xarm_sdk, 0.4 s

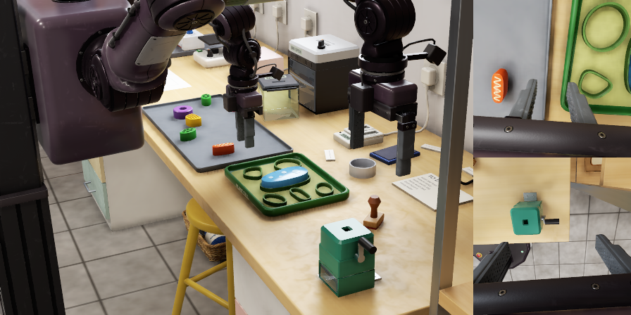R 380 -483 263, 0 0 -100, 0 -100 0, 110. L 435 118 69, 0 0 -100, -6 -100 0, 38. Base. Camera -243 -1351 713, 37 84 -39, 91 -42 -4
right.set_servo_cartesian([379.9, -483.1, 263.5, -179.8, 0.1, 0.0])
right.set_gripper_position(850)
left.set_servo_cartesian([435.4, 118.2, 68.6, 179.8, 0.0, -3.4])
left.set_gripper_position(294)
base.move(0.0, 0.0, 0.0)

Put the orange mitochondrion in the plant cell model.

right.set_servo_cartesian([380.0, -482.5, 263.7, -179.9, 0.1, 0.0])
left.set_servo_cartesian([417.3, 190.5, 61.6, 180.1, 0.2, -7.7])
base.move(0.0, -0.1, 0.0)
